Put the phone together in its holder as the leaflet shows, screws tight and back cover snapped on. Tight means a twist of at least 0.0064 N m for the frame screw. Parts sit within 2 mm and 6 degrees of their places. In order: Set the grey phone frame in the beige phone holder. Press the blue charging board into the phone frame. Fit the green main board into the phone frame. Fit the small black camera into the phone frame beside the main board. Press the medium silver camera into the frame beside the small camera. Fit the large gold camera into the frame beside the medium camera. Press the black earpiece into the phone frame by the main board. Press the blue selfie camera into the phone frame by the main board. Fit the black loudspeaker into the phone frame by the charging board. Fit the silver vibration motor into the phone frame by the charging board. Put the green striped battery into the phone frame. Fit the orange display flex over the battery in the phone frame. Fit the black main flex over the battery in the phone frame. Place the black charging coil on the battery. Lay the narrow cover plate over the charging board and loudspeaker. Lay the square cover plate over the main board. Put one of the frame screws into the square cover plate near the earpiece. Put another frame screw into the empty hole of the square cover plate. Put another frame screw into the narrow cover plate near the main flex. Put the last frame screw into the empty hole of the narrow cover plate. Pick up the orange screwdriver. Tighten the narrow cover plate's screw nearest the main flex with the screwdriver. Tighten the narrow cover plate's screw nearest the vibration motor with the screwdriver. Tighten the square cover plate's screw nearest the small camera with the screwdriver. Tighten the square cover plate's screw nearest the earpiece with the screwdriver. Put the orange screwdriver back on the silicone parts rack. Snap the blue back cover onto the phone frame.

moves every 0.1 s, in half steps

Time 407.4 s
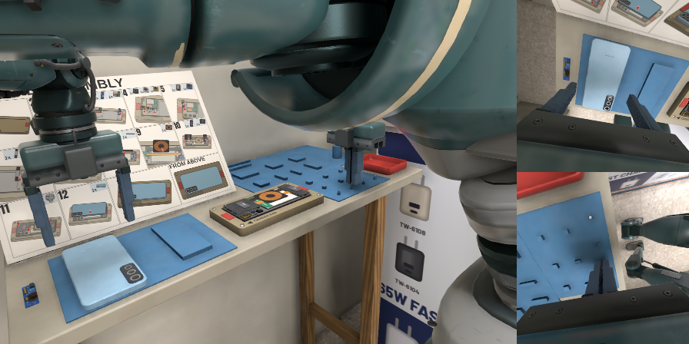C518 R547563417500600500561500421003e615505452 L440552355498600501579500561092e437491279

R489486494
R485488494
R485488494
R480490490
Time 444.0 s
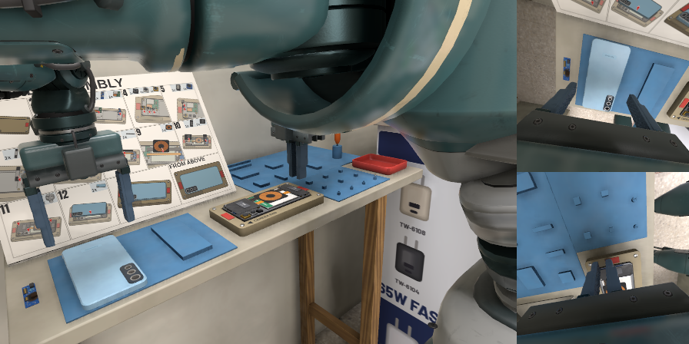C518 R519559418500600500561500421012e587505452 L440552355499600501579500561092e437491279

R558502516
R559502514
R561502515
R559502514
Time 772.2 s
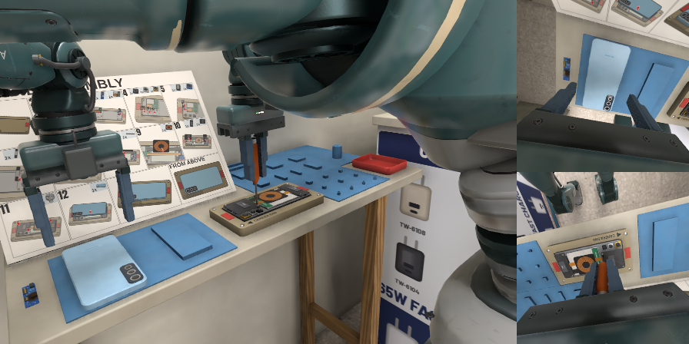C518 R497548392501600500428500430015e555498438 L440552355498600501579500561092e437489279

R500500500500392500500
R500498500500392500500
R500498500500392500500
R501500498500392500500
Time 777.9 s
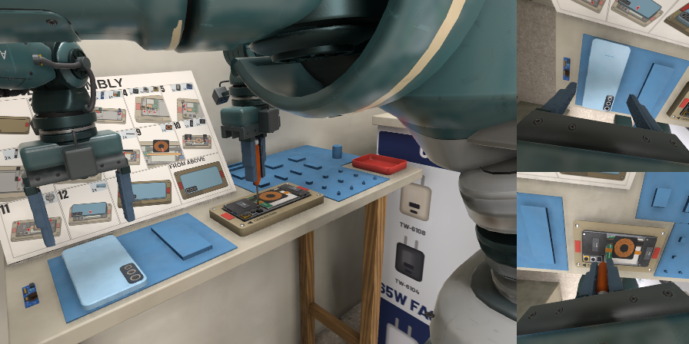C518 R497549390499600501556500583015e555491439 L440552355499600501579500561092e437489279

hold
R503502500
hold
R502500501
hold
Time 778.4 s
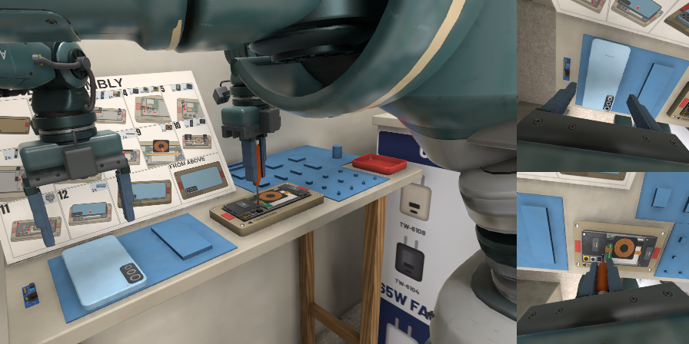C518 R497549390499600500556500583015e555491440 L440552355498600501579500561092e437489279

R500502503
hold
R499502502
hold
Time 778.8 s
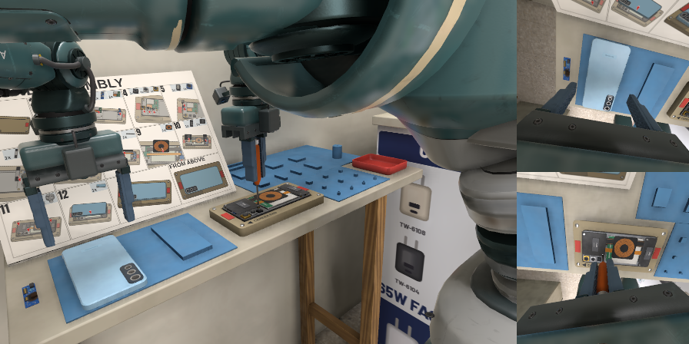C518 R497549390499600500556501583015e555492440 L440552354498600501579500561092e437489279

R500500500
hold
hold
hold
R500502500
hold
hold
hold
R500500500
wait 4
R500502500
hold
R500504500500504500500
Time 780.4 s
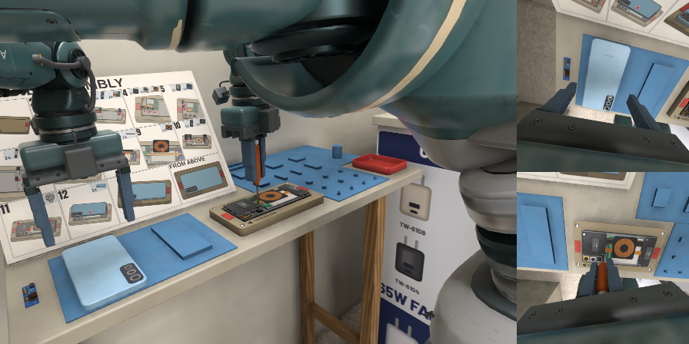C518 R497549390499600500556500583015e555492439 L440552355498600501579500561092e437489279

R500504500500514500500
R500504500500520500500
R500504500500522500500
R500502500500524500500
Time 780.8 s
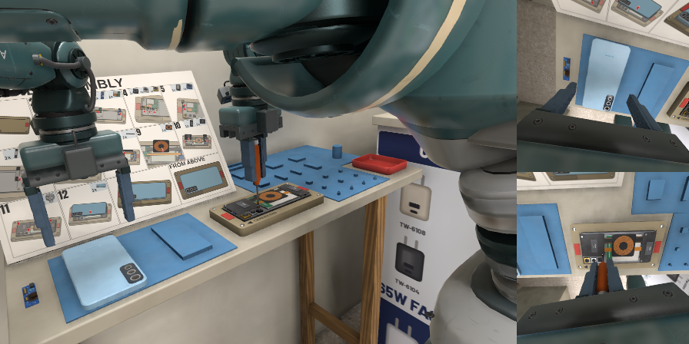C518 R497549390499600500566500576015e555492439 L440552355498600501579501561092e437489279

R500502500500524500500
R500504500500522500500
R500504500500522500500
R500502500500524500500
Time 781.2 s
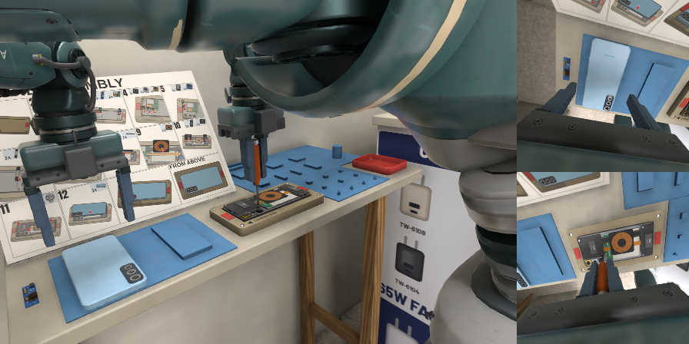C518 R497549390499600501579500562015e555492439 L440552354498600501579501561092e437489279

R500502500500524500500
R500504500500524500500
R500504500500524500500
R500502500500524500500
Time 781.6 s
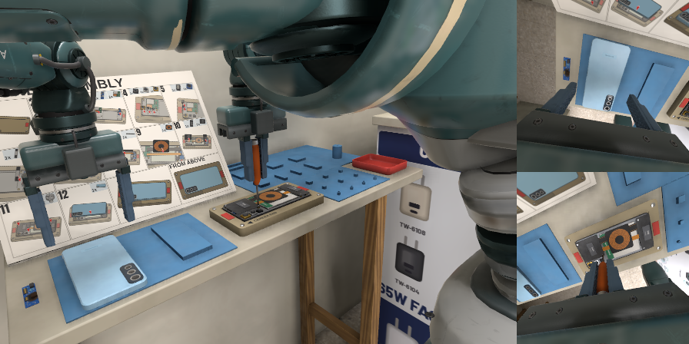C518 R497549390500600501588500547015e555492439 L440552355498600501579501561092e437489279

R500502500500522500500
R502504501499522502500
R502504501499522502500
R500502500500524500500
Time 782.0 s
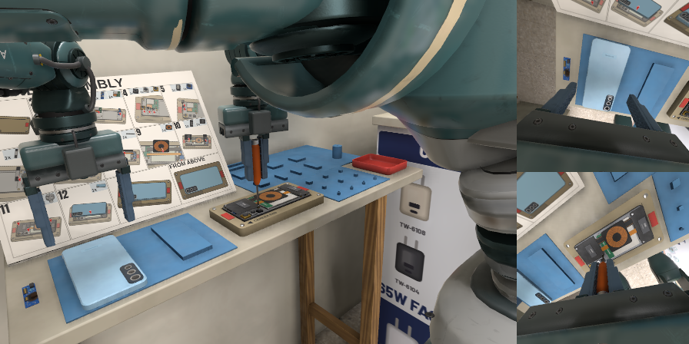C518 R497549390499600500595501532015e556492440 L440552355498600501579501561092e437489279

R500502500501524498500
R500502500500522500500
R500504500500522500500
R500502500500524500500
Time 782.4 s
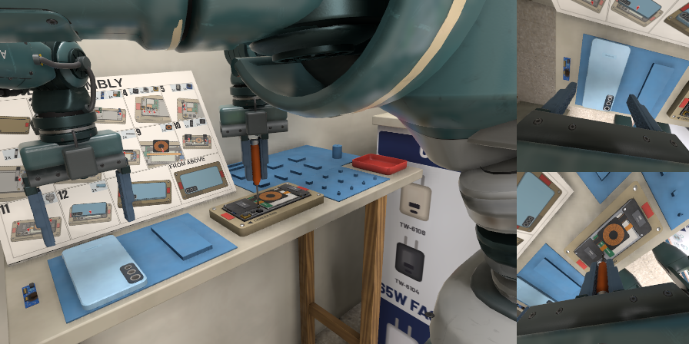C518 R497549390500600501599500516015e555493439 L440552355498600501579501561092e437489279

R500502500500524500500
R500502500500522500500
R500504500500522500500
R500502500500524500500
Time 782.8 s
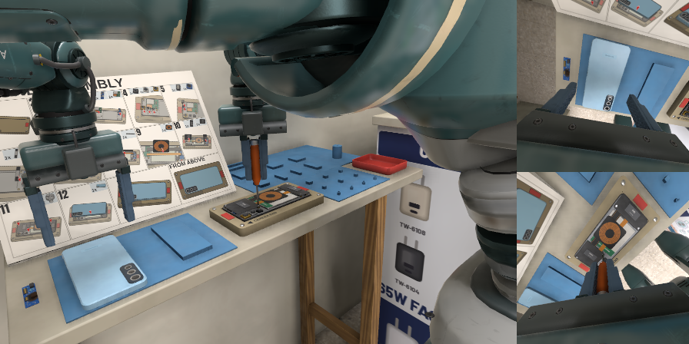C518 R496549391500600501600500501015e555493439 L440552355498600501579501561092e437489279

R500502500500524500500
R500502500500522500500
R500502500500522500500
R502502501499524502500
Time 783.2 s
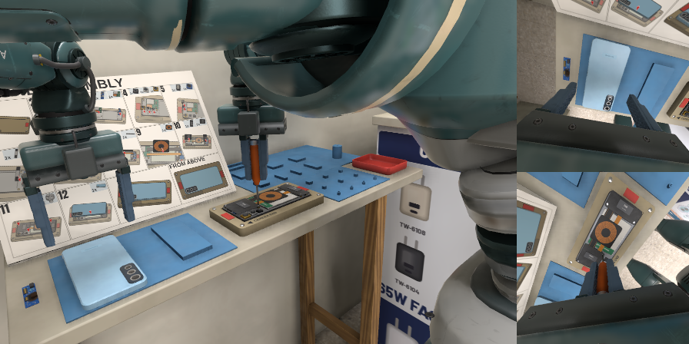C518 R496549391500600501599500484015e555493439 L440552355498600501579500561092e437489279

R502502501499524502500
R500502500500522500500
R500502500501522498500
R500504500500524500500
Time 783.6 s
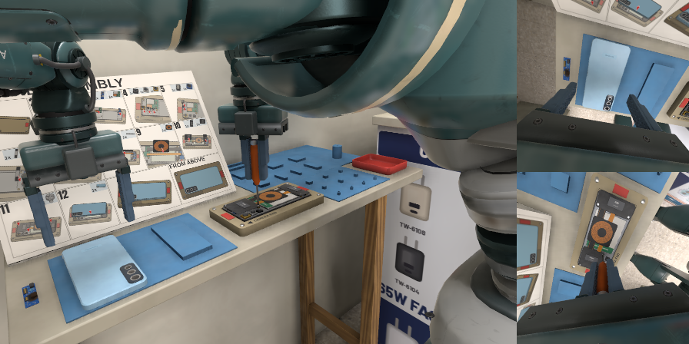C518 R496549391500600501595501468015e555493439 L440552355498600501579500561092e437489279

R500502500500524500500
R500502500500524500500
R500502500500522500500
R500504500500522500500
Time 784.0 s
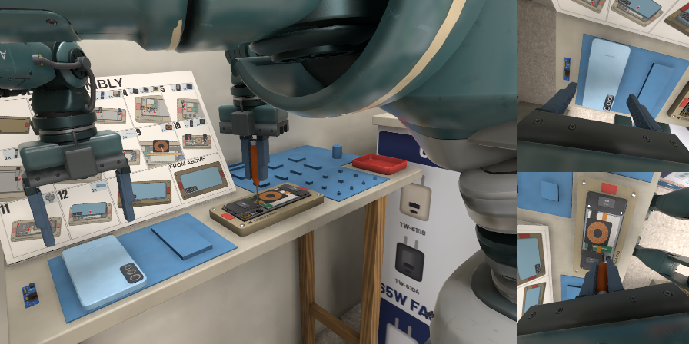C518 R496549391500600501587501451015e555494439 L440552355498600501579500561092e437489279

R500502500500524500500
R500502500500524500500
R500502500500522500500
R500504500500522500500
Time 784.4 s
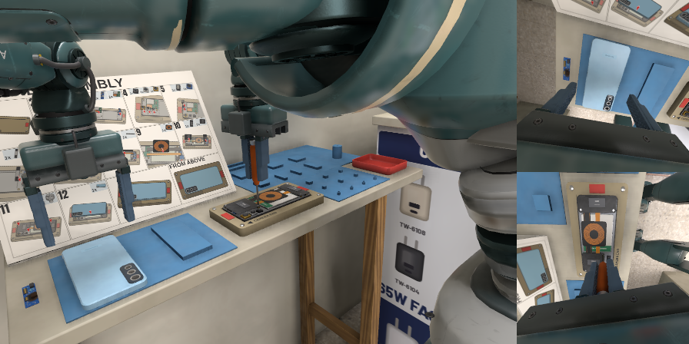C518 R496549391500600501578501437015e555494439 L440552355498600501579500561092e437489279

R500502500500524500500
R500502500500524500500
R500504500500522500500
R500504500500522500500
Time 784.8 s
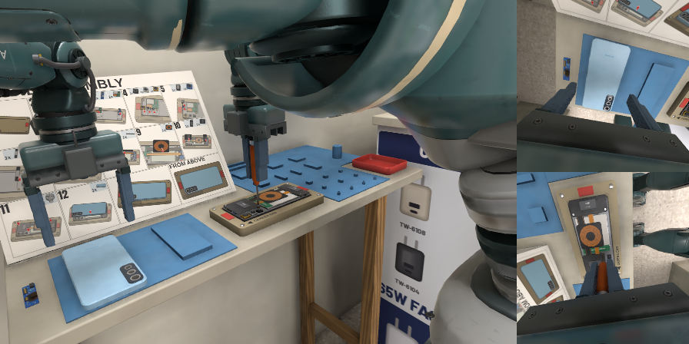C518 R496549391500600501566501425015e555494439 L440552354498600501579501561092e437489279

R500502500500524500500
R500502500500524500500
R500502500500522500500
R500504500500522500500
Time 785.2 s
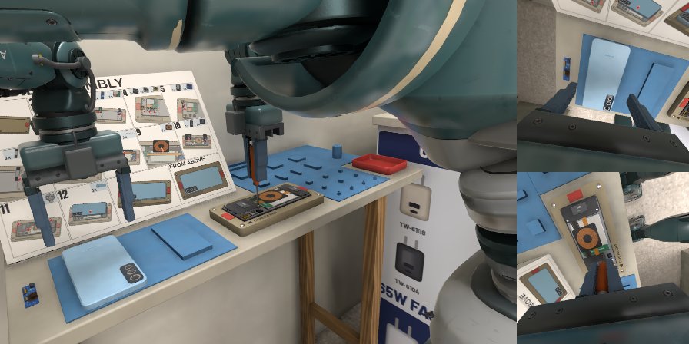C518 R496549392500600501552500415015e555495439 L440552355498600501579500561092e437489279

R500502500500524500500
R500502500500524500500
R500504500500522500500
R500502500500522500500
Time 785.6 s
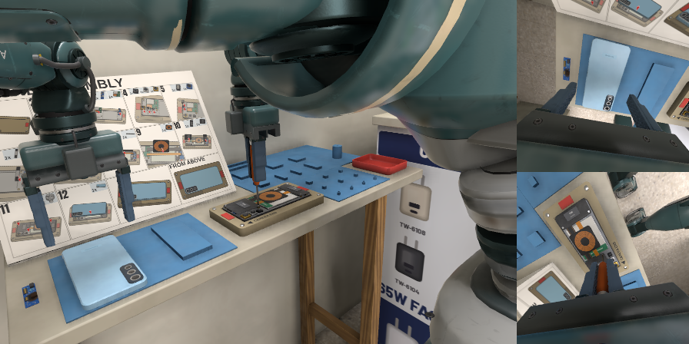C518 R496549392501600501537500407015e555495439 L440552354498600501579501561092e437489279

R500502500500522500500
R500502500500522500500
R500502500500524500500
R500502500500524500500
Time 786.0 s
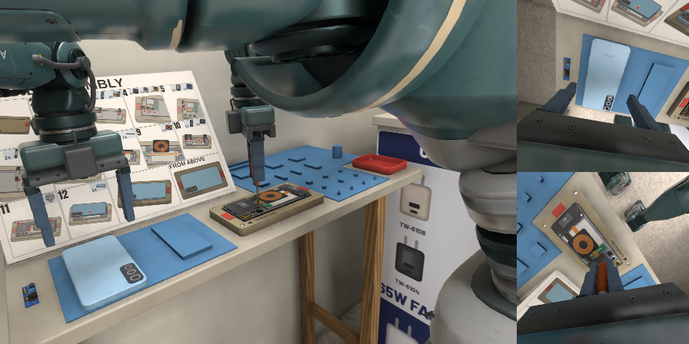C518 R496549392501600501520500402015e555496439 L440552355498600501579500561092e437489279

R500504500500522500500
R500502500500522500500
R500502500500522500500
R500502500500524500500
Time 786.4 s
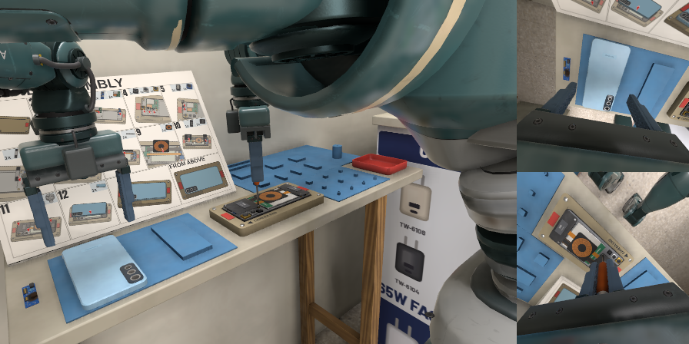C518 R497549392501600500504500400015e555496439 L440552355498600501579500561092e437489279

R500502500500524500500
R500502500500522500500
R500502500500522500500
R500504500500518500500
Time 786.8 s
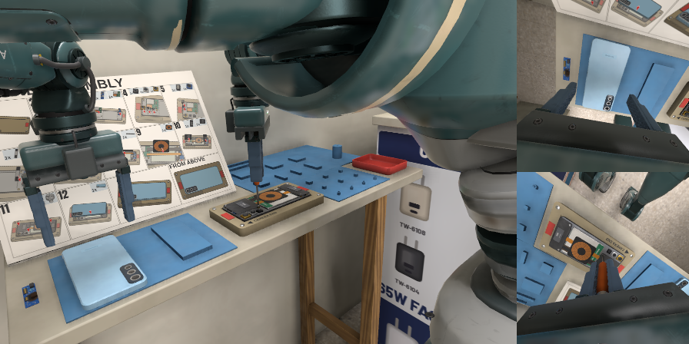C518 R497549392501600500487500401015e555496439 L440552355498600501579500561092e437489279

hold
R500502500
hold
hold
hold
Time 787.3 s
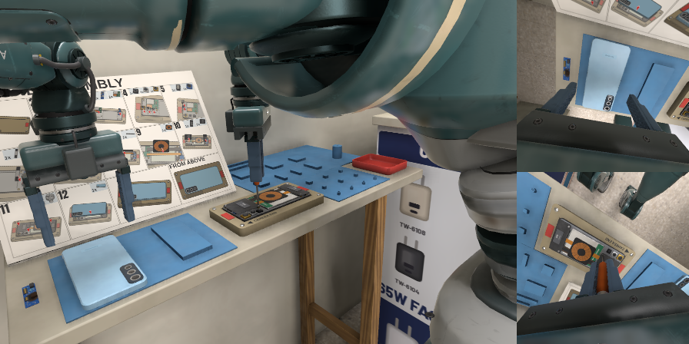C518 R497549392501600500485500401015e555496439 L440552355498600501579500561092e437489279

hold
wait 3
R500504500500504500500
R500504500500512500500
R500502500500516500500
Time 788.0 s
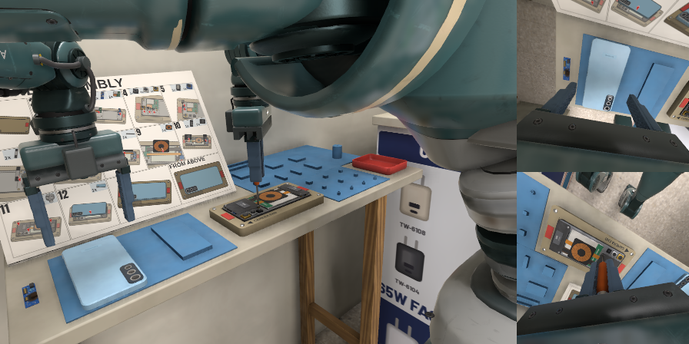C518 R497549392500600500481500402015e555497439 L440552354498600501579501561092e437489279

R500502500500516500500
R500502500500516500500
R500504500500518500500
R500504500500518500500
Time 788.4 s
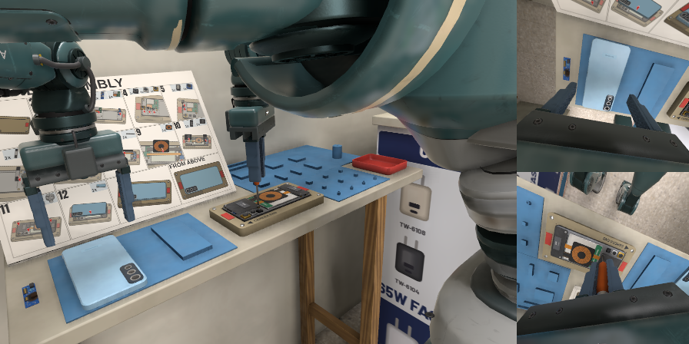C518 R497549392500600500469500405015e555497439 L440552354498600501579500561092e437489279

R500502500500518500500
R500502500500518500500
R500502500500518500500
R500502500500518500500
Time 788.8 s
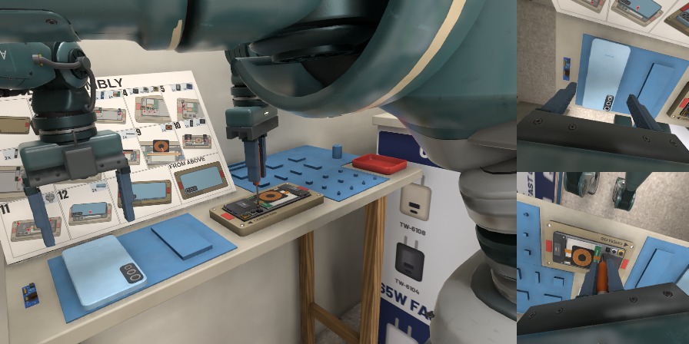C518 R497549392500600500457500410015e555497439 L440552355498600501579500561092e437489279

R500504500500518500500
R500504500500516500500
R499502502498516499500
R499502502498518499500
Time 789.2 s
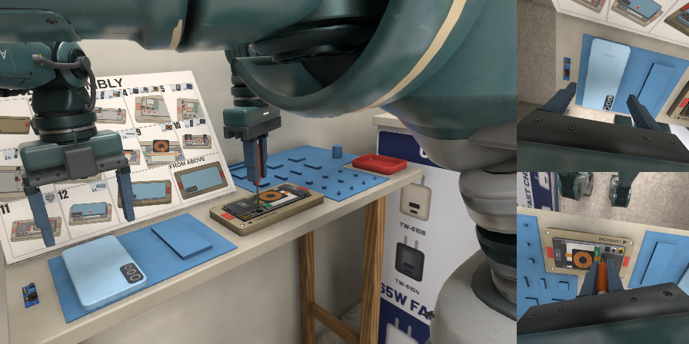C518 R497549392500600500446500416015e555498439 L440552354498600501579500561092e437489279

R500502500500518500500
R503502500502518501500
R500502500501518498500
R499502502500518497500
